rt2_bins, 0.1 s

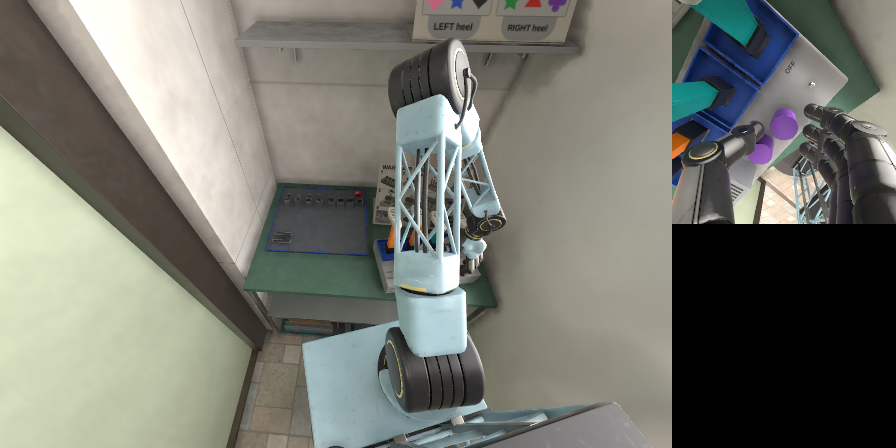R 393 -375 135, 2 -4 -100, -87 -49 0, 51, tips 0 -38 176, 30 34 178, 0 36 178, -30 34 178. Base. Camera 15 186 951, 62 -14 -77, -22 -98 0

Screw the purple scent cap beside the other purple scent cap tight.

0 128 128 128 128 128 161 171 128 128 128 128 128 128 128 128 128 128 128 128 128 128 128
